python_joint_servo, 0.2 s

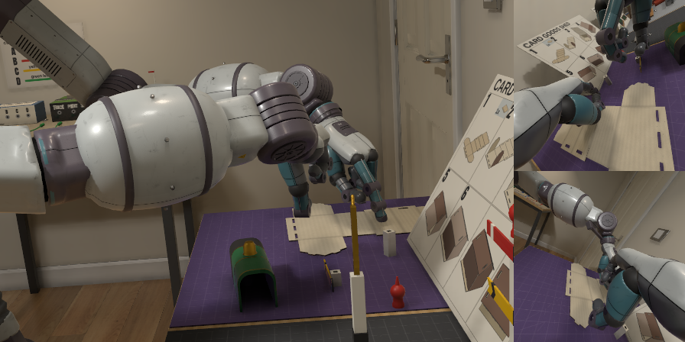R joints 38 40 -37 85 99 -53 -63, 692 -160 897, 15 38 -91, 33 85 40, 27, tips 24 25 134, 25 90 135, 8 55 93. L joints 43 10 -34 70 48 -58 -31, 775 -49 831, 7 -10 -99, -58 80 -13, 0, tips 44 -96 117, 40 -136 149, 8 -50 80. Torso joints 568. Base. Camera 624 -1220 1212, -2 97 -24, 100 0 -9
right.servo_j([0.658, 0.692, -0.639, 1.475, 1.735, -0.925, -1.100])
right.gripper.move(0.027)
right.move_thumb(0.024, 0.025, 0.134)
right.move_index(0.025, 0.090, 0.135)
right.move_middle(0.008, 0.055, 0.093)
left.servo_j([0.758, 0.168, -0.600, 1.220, 0.840, -1.005, -0.541])
left.gripper.move(0.000)
left.move_thumb(0.044, -0.096, 0.117)
left.move_index(0.040, -0.136, 0.149)
left.move_middle(0.008, -0.050, 0.080)
torso.move(0.568)
base.move(0.000, 0.000, 0.000)

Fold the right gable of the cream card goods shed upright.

right.servo_j([0.658, 0.693, -0.640, 1.480, 1.733, -0.924, -1.095])
right.move_thumb(0.024, 0.026, 0.133)
right.move_index(0.025, 0.091, 0.135)
right.move_middle(0.009, 0.055, 0.093)
left.servo_j([0.761, 0.148, -0.601, 1.184, 0.846, -0.973, -0.573])
left.move_thumb(0.045, -0.096, 0.118)
left.move_index(0.040, -0.136, 0.150)
left.move_middle(0.008, -0.050, 0.081)
